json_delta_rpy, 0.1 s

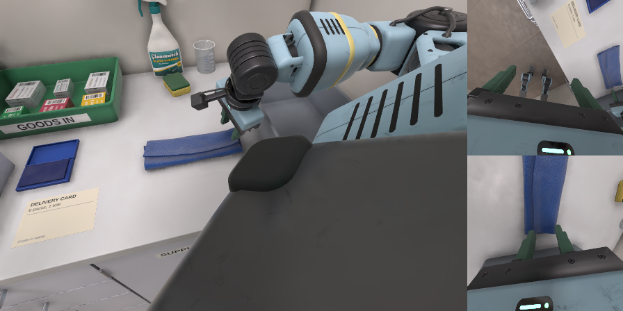R 400 -427 74, 31 -19 -93, 84 -41 36, 39. L 498 -3 272, 0 0 -100, 0 -100 0, 110. Camera 182 -68 451, 33 -57 -75, -86 -50 0

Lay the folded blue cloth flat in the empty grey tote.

{"right": {"position": {"x": 9.4, "y": 3.1, "z": -2.5}, "rotation": {"roll": 2.6, "pitch": 3.5, "yaw": -3.3}, "grip": 0.41}, "left": {"position": {"x": 0.0, "y": -0.1, "z": 0.0}}}
